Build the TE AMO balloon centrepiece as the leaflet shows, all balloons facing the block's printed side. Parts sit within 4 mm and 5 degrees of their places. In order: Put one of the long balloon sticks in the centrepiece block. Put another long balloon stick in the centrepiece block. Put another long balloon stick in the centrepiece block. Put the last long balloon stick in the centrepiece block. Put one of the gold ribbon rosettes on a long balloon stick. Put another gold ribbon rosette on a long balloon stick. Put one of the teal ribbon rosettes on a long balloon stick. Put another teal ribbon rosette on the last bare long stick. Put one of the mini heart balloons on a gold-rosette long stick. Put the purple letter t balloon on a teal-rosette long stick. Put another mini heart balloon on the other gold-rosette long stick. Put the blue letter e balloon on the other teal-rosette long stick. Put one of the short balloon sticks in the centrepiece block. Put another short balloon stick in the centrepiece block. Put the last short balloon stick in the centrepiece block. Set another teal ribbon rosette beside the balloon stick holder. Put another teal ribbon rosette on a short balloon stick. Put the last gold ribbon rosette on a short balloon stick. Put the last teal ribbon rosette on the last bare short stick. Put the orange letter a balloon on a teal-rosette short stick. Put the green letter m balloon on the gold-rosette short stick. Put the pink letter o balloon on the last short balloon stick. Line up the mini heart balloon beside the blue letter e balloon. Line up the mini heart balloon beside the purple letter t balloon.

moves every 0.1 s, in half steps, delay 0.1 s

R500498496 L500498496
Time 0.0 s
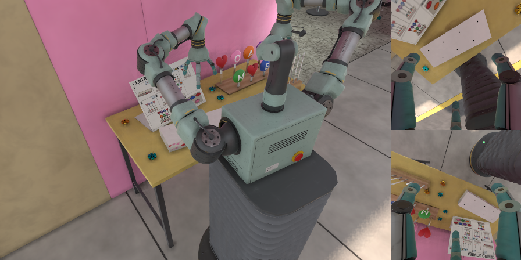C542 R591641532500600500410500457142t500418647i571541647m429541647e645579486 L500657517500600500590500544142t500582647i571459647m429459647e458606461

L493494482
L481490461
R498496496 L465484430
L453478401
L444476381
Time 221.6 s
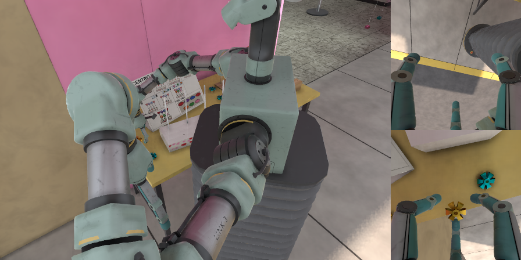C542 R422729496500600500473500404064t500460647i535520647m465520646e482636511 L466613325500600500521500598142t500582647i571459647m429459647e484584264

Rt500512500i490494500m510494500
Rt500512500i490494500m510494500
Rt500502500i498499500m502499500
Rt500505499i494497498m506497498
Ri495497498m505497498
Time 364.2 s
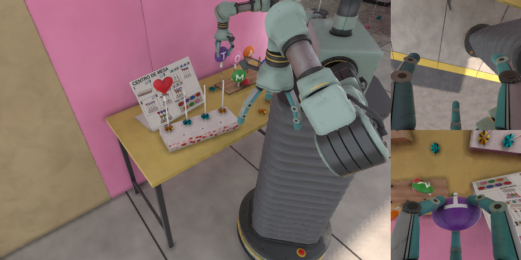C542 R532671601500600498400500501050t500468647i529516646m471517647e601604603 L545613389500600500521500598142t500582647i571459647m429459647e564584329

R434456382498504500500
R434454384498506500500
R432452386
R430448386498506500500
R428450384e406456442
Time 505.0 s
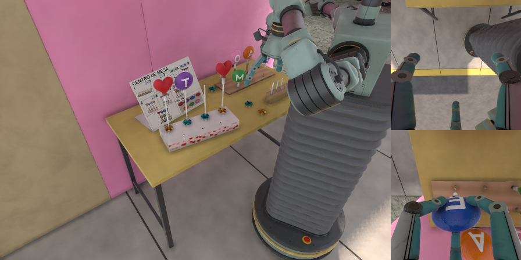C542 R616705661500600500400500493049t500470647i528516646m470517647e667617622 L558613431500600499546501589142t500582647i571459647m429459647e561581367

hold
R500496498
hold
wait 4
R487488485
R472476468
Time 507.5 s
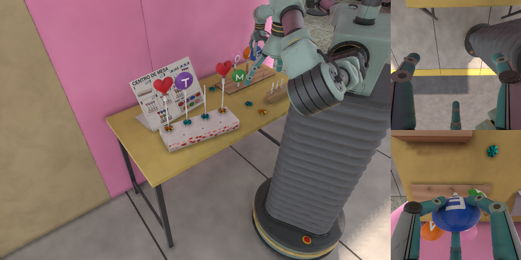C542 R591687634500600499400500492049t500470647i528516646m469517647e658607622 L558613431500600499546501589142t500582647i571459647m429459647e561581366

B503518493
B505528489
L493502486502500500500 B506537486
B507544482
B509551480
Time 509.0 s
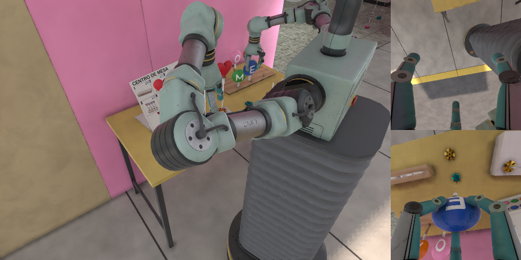C542 R574687586500600499401500513049t500470647i528516646m469517647e637607561 L499613394500600500563501578142t500582647i571459647m429459647e490581331

R506500504 B505533487
B504524491
B503514495
hold
hold
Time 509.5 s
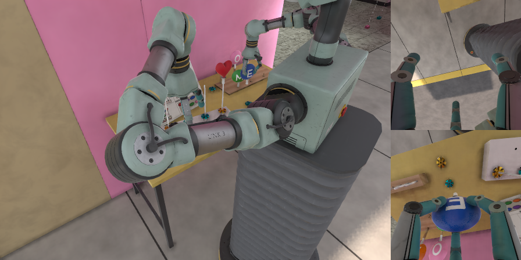C542 R569686577499600500402500518049t500470647i528516646m469517647e632607549 L486613388499600500566501575142t500582647i571459647m429459647e474581326

hold
hold
hold
hold
hold
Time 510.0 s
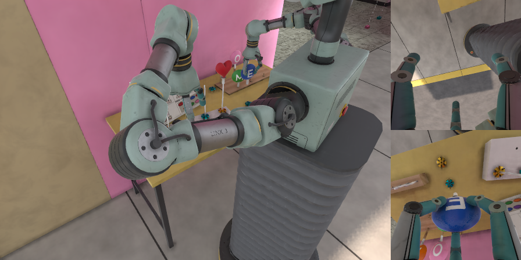C542 R570687578499600499402499518049t500470647i528516646m469517647e632607549 L487612389499600499566501575142t500582647i571459647m429459647e474581326

hold
hold
hold
R507484480
R505468456
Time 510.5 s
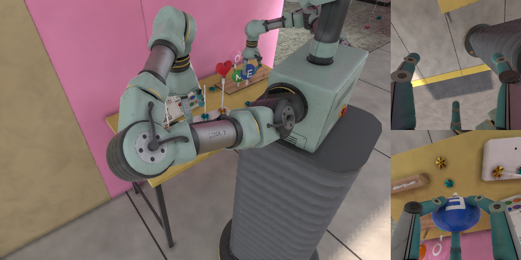C542 R570687577499600499402499518049t500470647i528516646m469517647e631607549 L487613389499600499566501575142t500582647i571459647m429459647e474581326

R501448424
R496434402m507497498
R487424393
R477418391
R461418394498498500500
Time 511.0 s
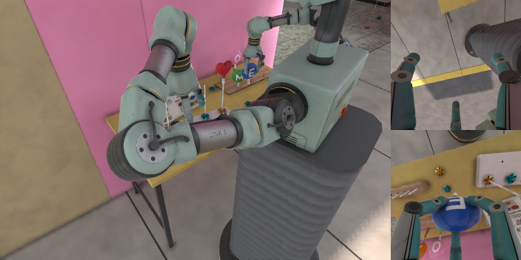C542 R569676561499600500402499518048t500470646i528516646m470517647e637600547 L487613389499600499566501575142t500582647i571459647m429459647e474581326

R447420397
R430422404
R418426413
R407428424
R401432432
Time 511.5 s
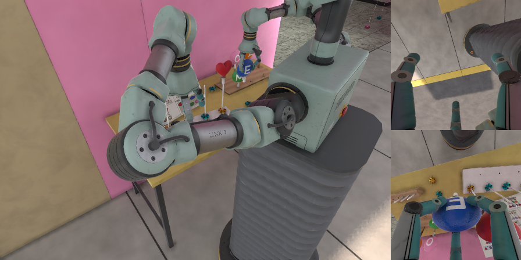C542 R555660542499600499401499517048t500470646i528516646m470518647e624590548 L487613389499600499566501575142t500582647i571459647m429459647e474581326

R394436439498498502500e387440483
R390438445e384444477
R385438453
R381442464
R378452480
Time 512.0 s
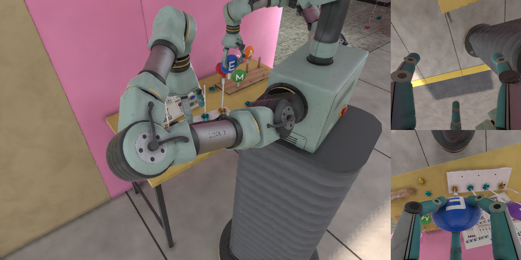C542 R535649532499600499401499516048t500470646i528516646m470518647e605580545 L487613389499600499566501575142t500582647i571459647m429459647e474581326

R377466496
R385488522500498502500
R400508539
R432530538
R462542529
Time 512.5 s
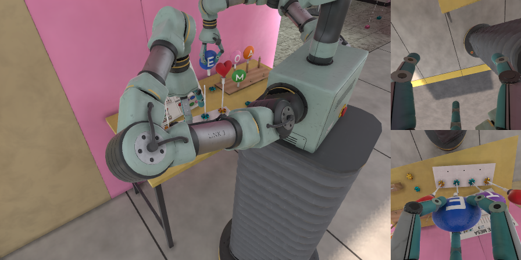C542 R511643532498600498401499515048t500470646i528516646m470518647e582578538 L486613388499600500566501575142t500582647i571459647m429459647e474581326

R487536515
R498520506500500502500
hold
R504500500500500502500
hold
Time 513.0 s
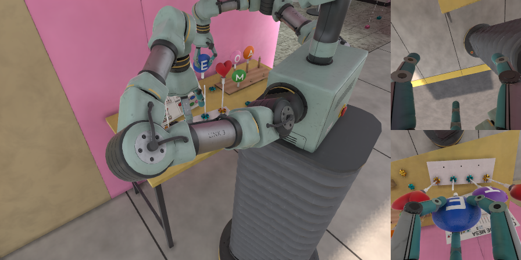C542 R505649536498600498401498515048t500470646i528516646m470518647e577584538 L487613389499600500566501575142t500582647i571459647m429459647e474581326

hold
hold
hold
hold
R504496500
hold
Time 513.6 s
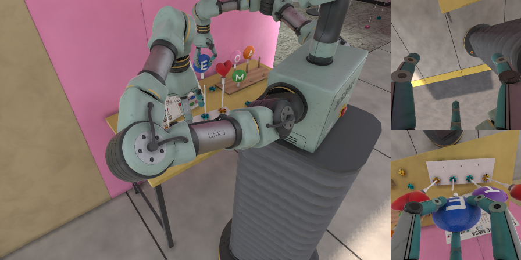C542 R505650536497600498401498515048t500470646i528516646m470518647e578584538 L487613388499600500566501575142t500582647i571459647m429459647e474581326

R504496502
R506496502i496501499m506495498
hold
hold
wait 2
R508516503500502500500
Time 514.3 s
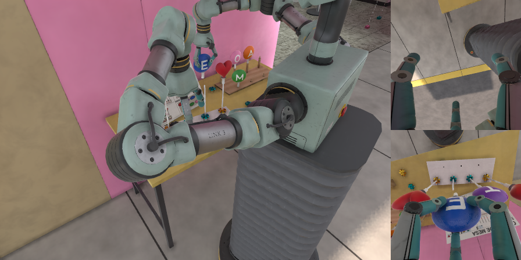C542 R506649536497600498401498515048t500470646i527517646m469517647e578584538 L487613388499600500566501575142t500582647i571459647m429459647e474581326

R510536507498504500500
R515552509
R517554509498504500500
R514546507
R510536503
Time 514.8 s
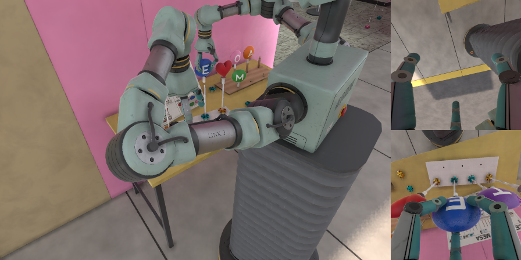C542 R507657537498600497402498517048t500470646i527517646m469517647e579588540 L487613388499600500566501575142t500582647i571459647m429459647e474581326

R506526502500502500500m507497498
R504520500
R504514500
hold
hold
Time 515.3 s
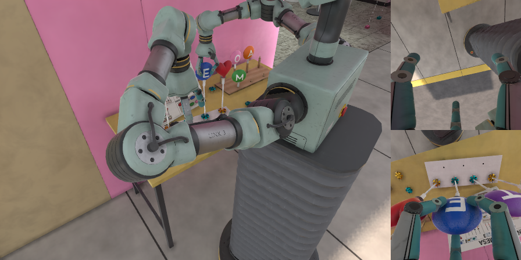C542 R508662538498600497402498518048t500471646i528517646m469517646e579591541 L487613388499600500566501575142t500582647i571459647m429459647e474581326

hold
hold
hold
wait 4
R502486500
R502472498
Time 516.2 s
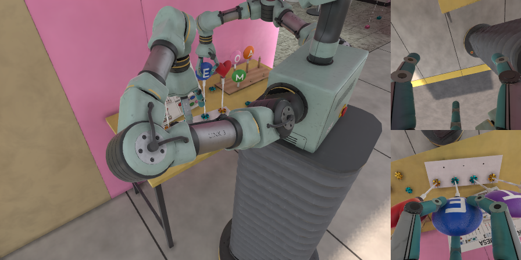C542 R508662538498600497402498518048t500471646i527517646m469517646e579592541 L487613388499600500566501575142t500582647i571459647m429459647e474581326

R502456498
R502446498
R506438500
R506436500
hold
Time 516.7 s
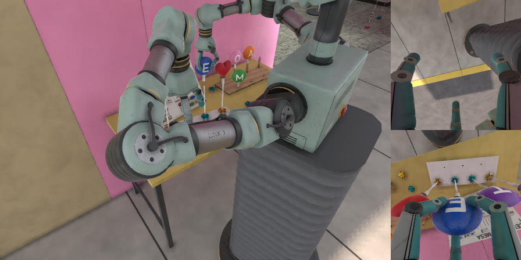C542 R508654538498600497402498518048t500471646i528517646m469517646e580587540 L487613388499600500566501575142t500582647i571459647m429459647e474581326

R504480500
hold
hold
hold
hold
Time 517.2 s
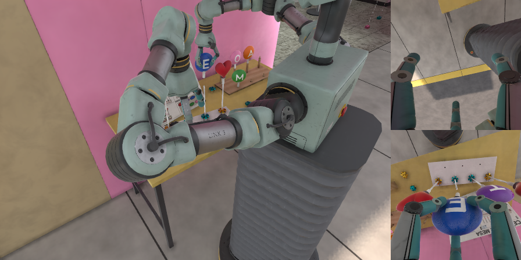C542 R508650538498600497402498518048t500471646i528517646m469517646e580584539 L487613389499600500566501575142t500582647i571459647m429459647e474581326

hold
R504498500i496499500m507498499
hold
R504500502
hold
R504500500
hold
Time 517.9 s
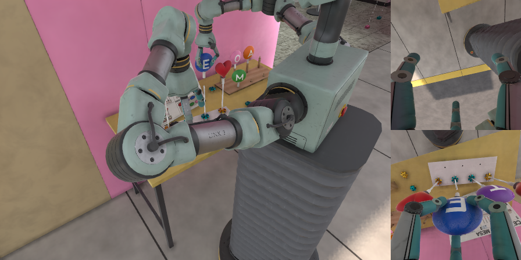C542 R508650538498600497402498518048t500471646i528516647m470518647e580585539 L487613388499600500566501575142t500582647i571459647m429459647e474581326

hold
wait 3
R502514496504500498500
R500532494508500495500
R499546490510498493500
R497550492510498493500
